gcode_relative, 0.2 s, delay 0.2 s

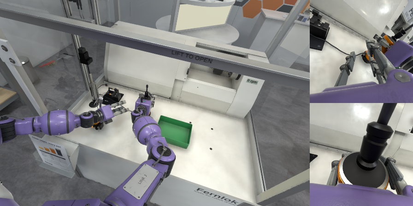R 864 -95 979, 97 6 -25, 6 -100 1, 50. L 732 37 952, 86 -42 -29, -7 -65 75, 40. Camera 97 -299 1731, 69 14 -71, 29 -95 10

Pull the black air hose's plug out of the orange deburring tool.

T1 G91 G1 X-0.7 Y3.6 Z0.0 A-0.2 B-0.1 C4.0 S39.6
T2 G91 G1 X2.4 Y-6.0 Z-3.1 A0.0 B0.0 C-1.0 S39.8
